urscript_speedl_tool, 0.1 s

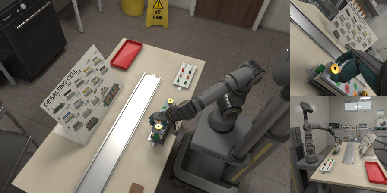R 57 912 509, -1 100 0, -88 -1 47, 34, tips 12 16 104, 20 62 105, 6 62 105. Base. Camera 1033, 0 80 60, 100 0 0

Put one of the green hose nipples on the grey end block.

speedl(in_tool([-0.190, 0.023, -0.034, 0.04, 0.00, -0.13]), a=5)
rq_move(148)
set_thumb([0.000, 0.000, 0.000])
set_index([0.000, 0.000, 0.000])
set_middle([0.000, 0.000, 0.000])
set_base([0.000, 0.000, 0.00])
